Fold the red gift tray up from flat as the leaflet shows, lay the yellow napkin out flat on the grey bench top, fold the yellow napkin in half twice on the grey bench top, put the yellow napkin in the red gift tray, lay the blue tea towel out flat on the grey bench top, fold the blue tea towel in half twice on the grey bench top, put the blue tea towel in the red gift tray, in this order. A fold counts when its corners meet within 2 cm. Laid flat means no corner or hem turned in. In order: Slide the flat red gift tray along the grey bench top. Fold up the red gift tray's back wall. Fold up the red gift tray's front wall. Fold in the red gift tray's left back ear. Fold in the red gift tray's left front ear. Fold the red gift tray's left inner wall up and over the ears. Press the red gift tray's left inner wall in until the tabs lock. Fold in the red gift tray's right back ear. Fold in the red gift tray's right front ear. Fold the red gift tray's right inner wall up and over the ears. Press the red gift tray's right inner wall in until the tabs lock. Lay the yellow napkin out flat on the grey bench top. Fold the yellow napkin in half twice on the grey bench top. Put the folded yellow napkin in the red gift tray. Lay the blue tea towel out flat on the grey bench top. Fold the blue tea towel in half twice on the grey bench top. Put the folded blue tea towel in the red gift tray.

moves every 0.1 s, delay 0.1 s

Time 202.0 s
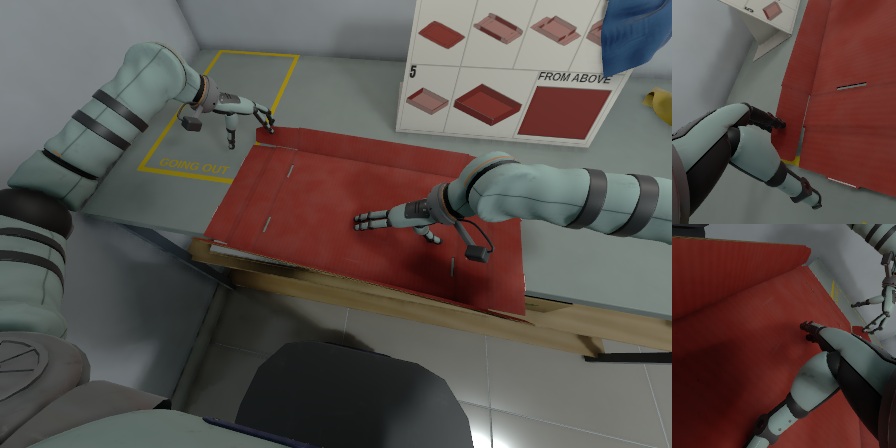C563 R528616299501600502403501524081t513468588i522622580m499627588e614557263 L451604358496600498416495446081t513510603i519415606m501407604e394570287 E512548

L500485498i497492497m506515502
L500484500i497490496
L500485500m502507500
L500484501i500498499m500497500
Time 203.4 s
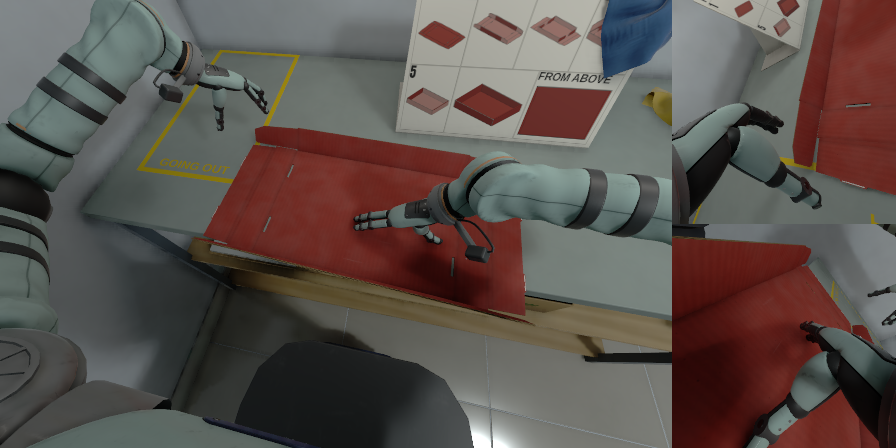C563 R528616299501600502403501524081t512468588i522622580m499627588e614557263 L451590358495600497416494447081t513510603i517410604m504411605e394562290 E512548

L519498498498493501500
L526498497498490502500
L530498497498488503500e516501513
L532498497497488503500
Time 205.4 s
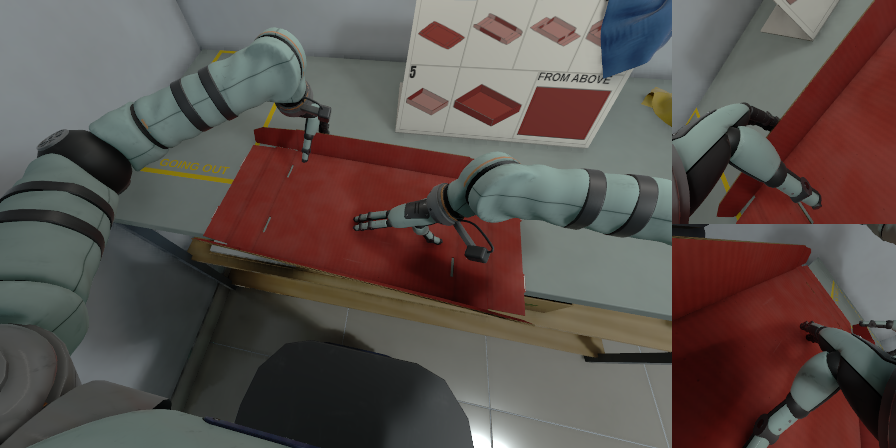C563 R528616299501600502403501524081t513468588i522622580m500627588e614557263 L488602348490596475462474411081t513510603i518411604m504411605e416562304 E512548

hold
hold
hold
L499498496i500498499
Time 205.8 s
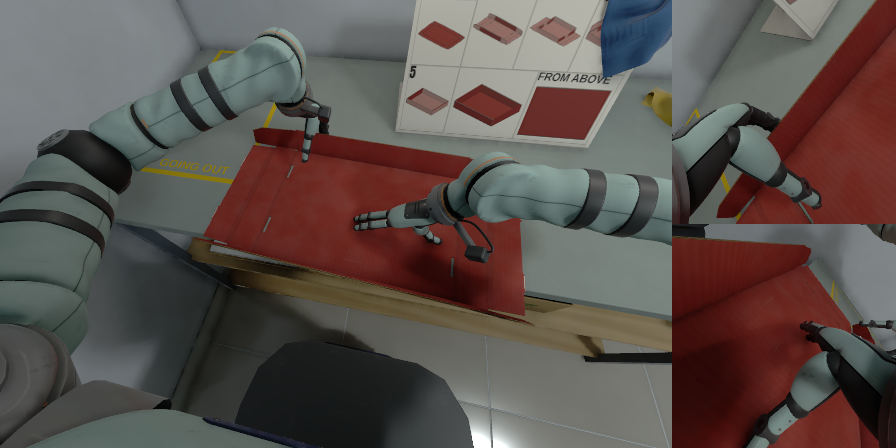C563 R528616299501600502403501524081t513468588i522622580m500627588e614557263 L488602348490596475462474411081t513510603i518413605m504411605e416562304 E512548

L498495492501500500500i500497499
L497495490
L497496490501500500500i500497499
L498497490502500499500
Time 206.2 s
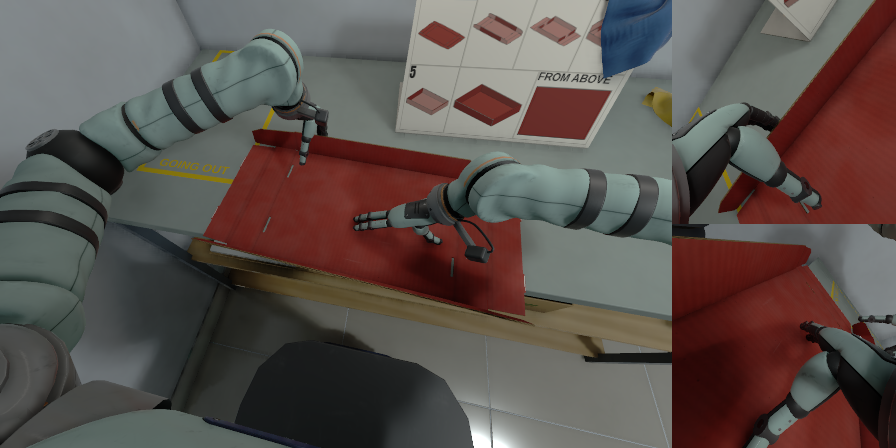C563 R528616299501600502403501524081t513468588i522622580m500627588e614557263 L487601344490597477462475411081t513510603i518409604m504411605e413561303 E512548

L497497489502500499500
L497498489502500499500i500502501
L498499489i500503501
L498501489501500499500i500504501
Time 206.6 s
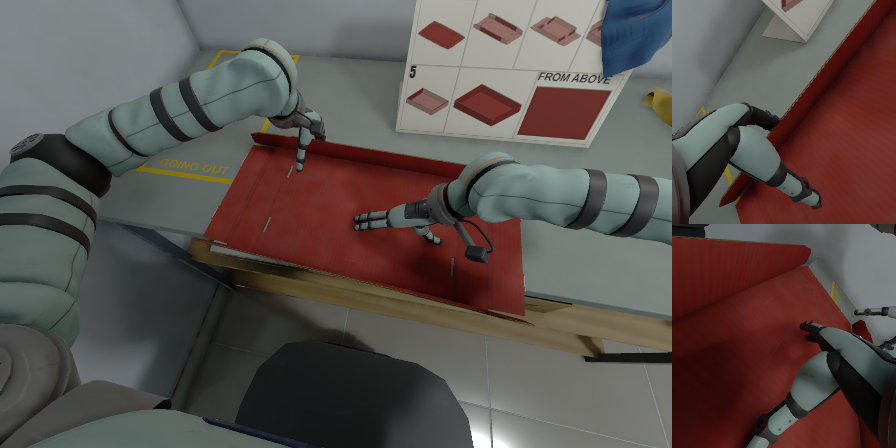C563 R528616299501600502403501524081t513468588i522622580m500627588e614557263 L486600340492598480462479410081t513510603i518408603m504409605e410561301 E512548

L498502489502500499500i500504502m500502500
L498503489i500505502m500503500
L497503490501501500500i501506503m500504501
L498504491501501500500i501508503m500506501
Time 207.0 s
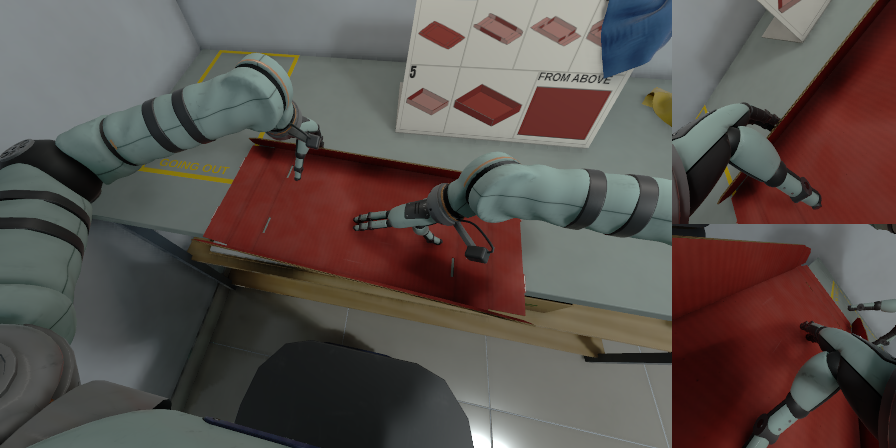C563 R528616299501600502403501524081t513468588i522622580m501627588e614557263 L485601336493598483462482409081t513510603i517407602m503407604e406562299 E512548

L499504492501500499500m501507501
L499505493i501508503
L499506494500500500500m501506501
L499505495500501500500i501507502
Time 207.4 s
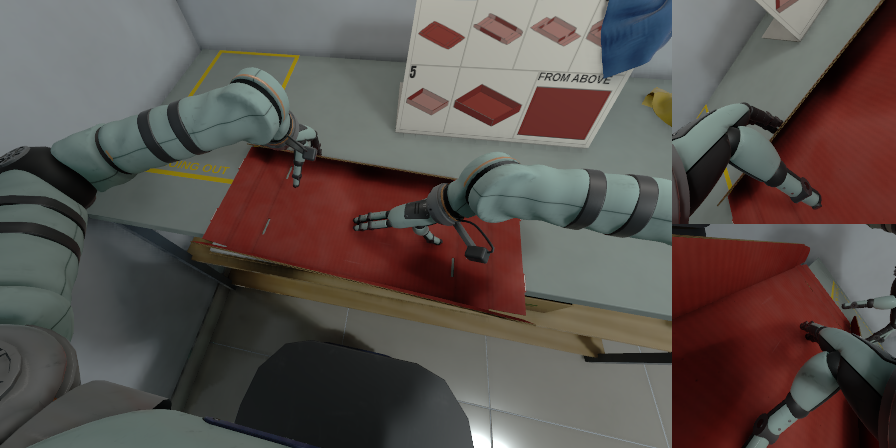C563 R528616299501600502403501524081t513468588i522622580m501627588e614557263 L484603334494599486462484409081t513510603i517410604m503410605e405563298 E512548

L499504496500501500500i501507502
hold
L500503497i501508503
hold
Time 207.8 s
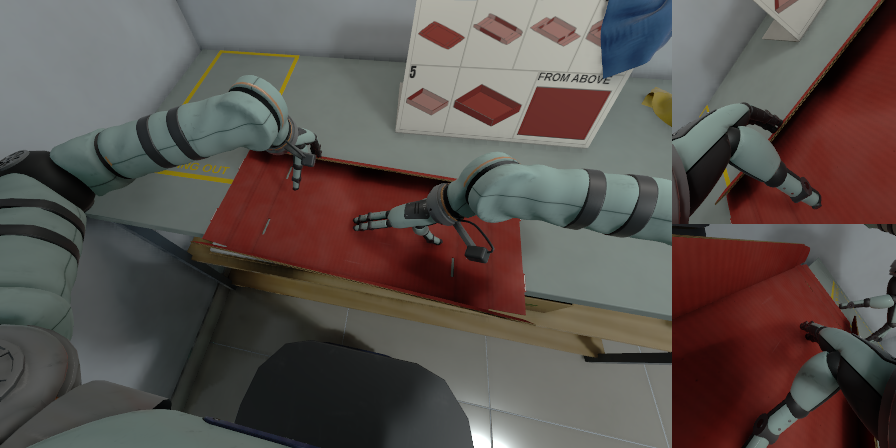C563 R528616299501600502403501524081t513468588i522622580m501627588e614557263 L484604333495599487462486409081t513510603i518409603m503409605e404564297 E512548

Li501509503m501506502
hold
Li501509503m501507502
Li501509503
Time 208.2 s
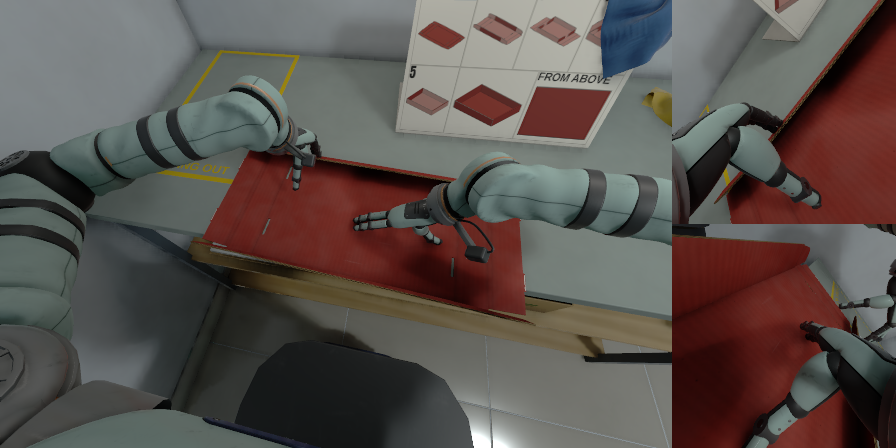C563 R528616299501600502403501524081t513468588i522622580m501627588e614557263 L484604333495599487462486409081t513510603i518410604m503409605e404564297 E512548

Li501510503
hold
hold
Lm500507501
Li501510503
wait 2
L503496505497500501500m501507501
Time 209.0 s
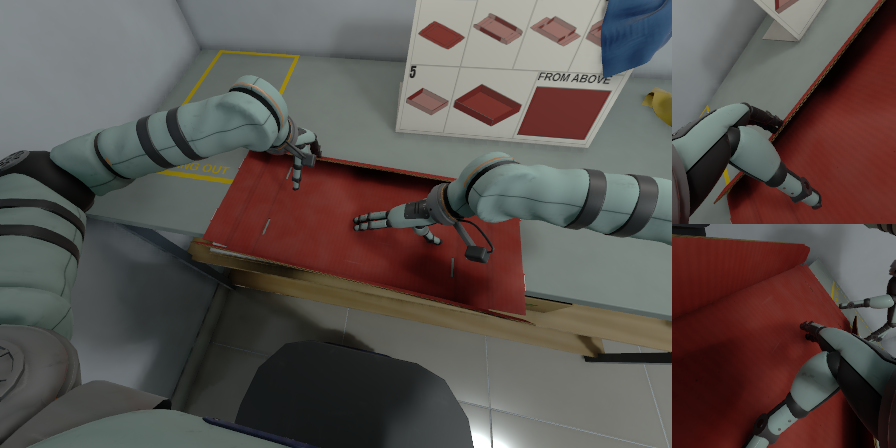C563 R528616299501600502403501524081t513468588i522622580m501627588e614557263 L484604333495599487462486409081t513510603i518410604m503410605e404564297 E512548

L505491513495500502500
L505492518
L505495521
L502499521499502500500i500503501m500498500
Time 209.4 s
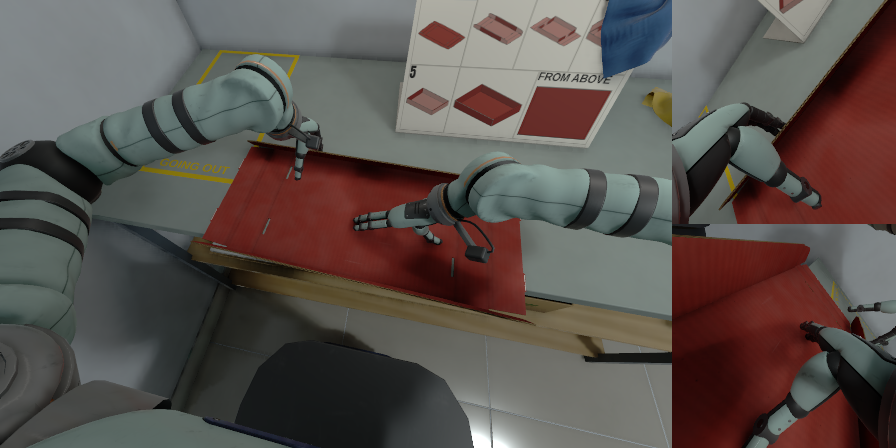C563 R528616299501600502403501524081t513468588i522622580m501627588e614557263 L485601338493598483462482409081t513510603i518416606m504416606e408562300 E512548

L498502521500503500500i500501500m499495499e507508502
L492503520501504500500i499499500m499494499
L488503518500506500500i499497499
L483502514501507500500i499493498
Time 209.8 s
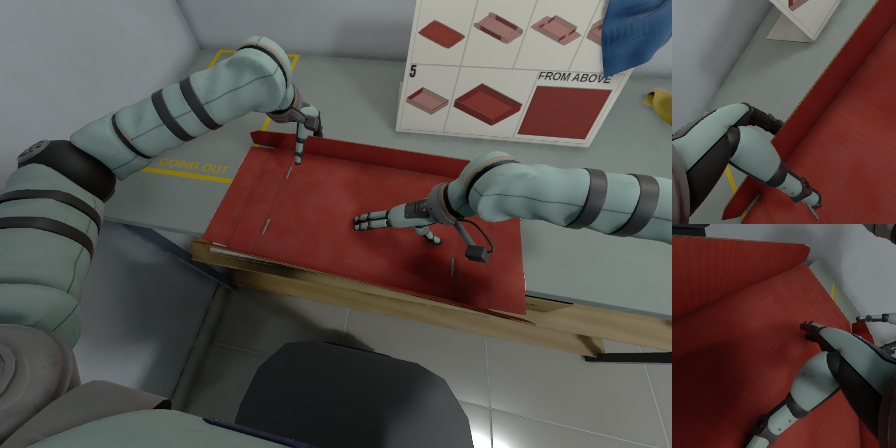C563 R528616298501600502403501524081t513468588i522622580m501627588e614557263 L483601348492598483457482411081t513510603i518419607m503411605e410564301 E512548

L480501510502507500500i500493498
L478501508501506500500i500494498
R501510498 L478501507501506499500
L479501507501507499500
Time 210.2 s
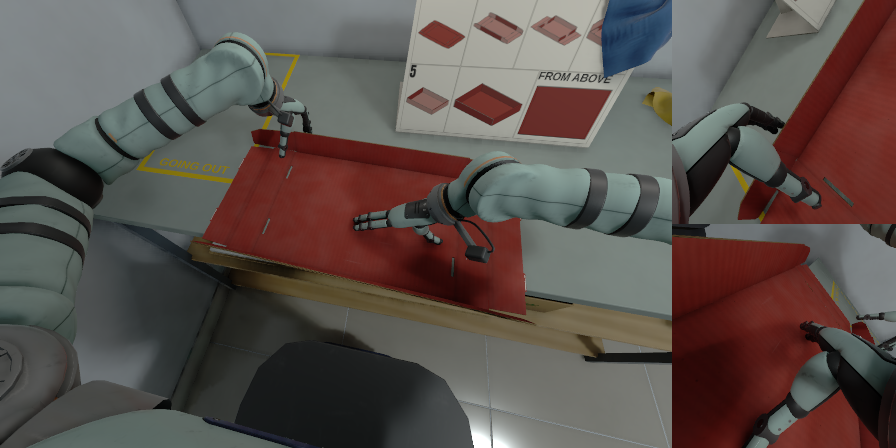C563 R528616299501600502403501524081t513468588i522622580m501627588e614557263 L476602352491599485449483416081t513510603i518412605m503410605e405564298 E512548

L479502506501507500500
L478502505501507500500
L478502505501507499500
L478504504501506499500
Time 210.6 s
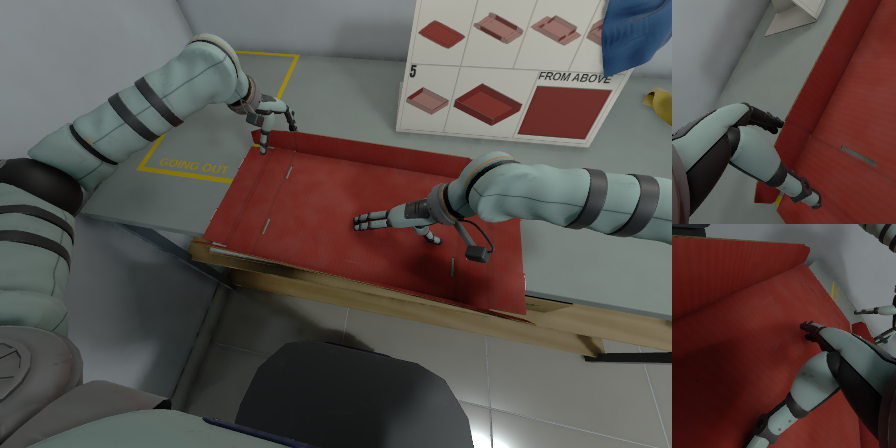C563 R528616298501600502403501524081t513468588i522622580m501627588e614557263 L465603355491599488439485422081t513510603i518412605m503410605e398564293 E512548

L477505502502506499500
L477504501502507499500
L478503500501506499500
L484500493500505499500
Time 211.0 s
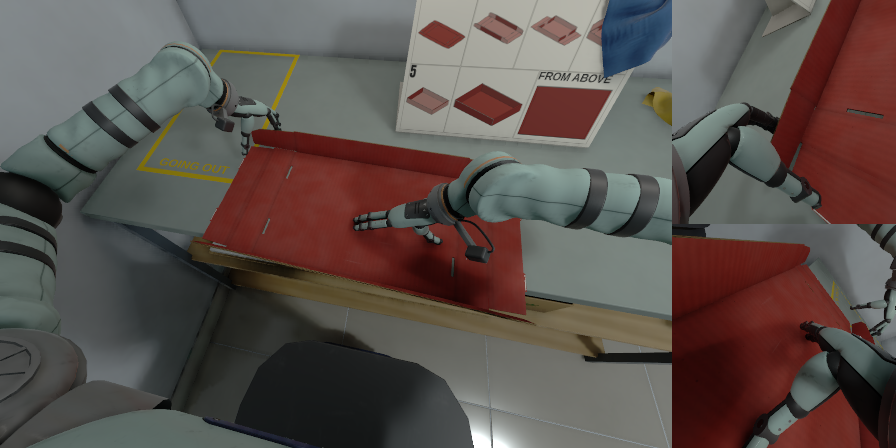C563 R528616299501600502403501524081t513468588i522622580m501627588e614557263 L455605356492599492431488428081t513510603i518412605m503410605e393564288 E512548

L489497486500505500500
L493495483501505500500
L496495483501505499500
L498496484501506498500
